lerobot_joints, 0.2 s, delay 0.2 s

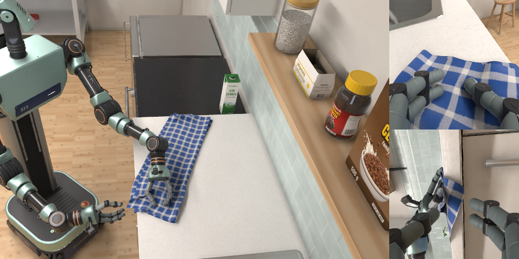R joints 19 3 66 104 -53 78, 661 -79 887, 63 77 10, 6 8 -99, 37, tips 0 -28 146, 12 27 147, -12 27 147. L joints 48 -8 51 36 -58 24, 781 24 929, 58 -61 -54, -80 -56 -23, 26, tips 0 22 145, 12 -21 147, -12 -21 147. Torso joints 672. Camera 1348 -702 2194, -38 62 -68, 80 59 9
{"right_j1.pos": 18.6, "right_j2.pos": 2.6, "right_j3.pos": 65.6, "right_j4.pos": 104.2, "right_j5.pos": -53.1, "right_j6.pos": 78.0, "right_grip.pos": 30, "right_thumb_x.pos": 0.0, "right_thumb_y.pos": -27.8, "right_thumb_z.pos": 145.6, "right_index_x.pos": 11.5, "right_index_y.pos": 26.7, "right_index_z.pos": 146.5, "right_middle_x.pos": -11.5, "right_middle_y.pos": 26.7, "right_middle_z.pos": 146.6, "left_j1.pos": 48.5, "left_j2.pos": -7.5, "left_j3.pos": 51.2, "left_j4.pos": 36.0, "left_j5.pos": -58.2, "left_j6.pos": 23.9, "left_grip.pos": 20, "left_thumb_x.pos": 0.0, "left_thumb_y.pos": 21.8, "left_thumb_z.pos": 145.2, "left_index_x.pos": 11.5, "left_index_y.pos": -20.7, "left_index_z.pos": 146.9, "left_middle_x.pos": -11.5, "left_middle_y.pos": -21.0, "left_middle_z.pos": 146.6, "t1.pos": 671.7}

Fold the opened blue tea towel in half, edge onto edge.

{"right_j1.pos": 19.7, "right_j2.pos": 2.6, "right_j3.pos": 60.3, "right_j4.pos": 111.7, "right_j5.pos": -55.5, "right_j6.pos": 70.4, "right_grip.pos": 42, "right_thumb_x.pos": 0.0, "right_thumb_y.pos": -35.8, "right_thumb_z.pos": 145.7, "right_index_x.pos": 11.5, "right_index_y.pos": 35.0, "right_index_z.pos": 146.6, "right_middle_x.pos": -11.5, "right_middle_y.pos": 34.8, "right_middle_z.pos": 146.7, "left_j1.pos": 48.6, "left_j2.pos": -7.5, "left_j3.pos": 50.8, "left_j4.pos": 35.9, "left_j5.pos": -58.0, "left_j6.pos": 23.7, "left_grip.pos": 21, "left_thumb_x.pos": 0.0, "left_thumb_y.pos": 22.7, "left_thumb_z.pos": 145.6, "left_index_x.pos": 11.5, "left_index_y.pos": -21.1, "left_index_z.pos": 147.0, "left_middle_x.pos": -11.5, "left_middle_y.pos": -20.7, "left_middle_z.pos": 146.8, "t1.pos": 671.6}
